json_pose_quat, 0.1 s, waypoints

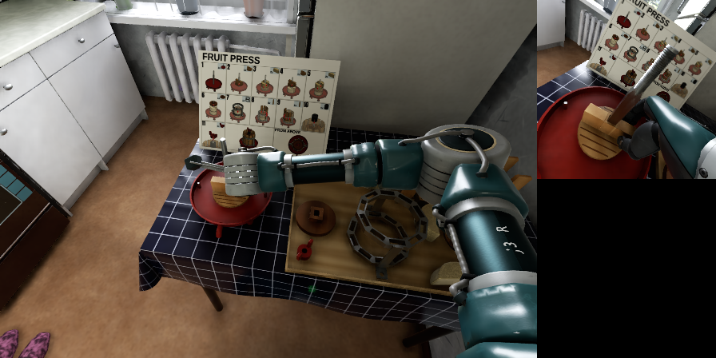R 546 82 76, 8 14 -99, 99 -14 6, 15, tips 15 31 124, 24 60 125, 6 61 125, -10 43 56, -22 42 51. Base. Camera 131 1 593, 65 2 -76, 4 -100 0
{"arm": {"position": [0.546, 0.082, 0.076], "rotation": [0.029, -0.752, -0.654, -0.077], "gripper": 0.015, "thumb": [0.015, 0.031, 0.124], "index": [0.024, 0.060, 0.125], "middle": [0.006, 0.061, 0.125], "ring": [-0.010, 0.043, 0.056], "little": [-0.022, 0.042, 0.051]}, "base": [0.000, 0.000, 0.000]}

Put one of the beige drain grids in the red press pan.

{"arm": {"position": [0.546, 0.083, 0.075], "rotation": [0.031, -0.752, -0.654, -0.074], "gripper": 0.019, "thumb": [0.015, 0.028, 0.124], "index": [0.024, 0.063, 0.125], "middle": [0.006, 0.064, 0.125], "little": [-0.021, 0.041, 0.052]}}
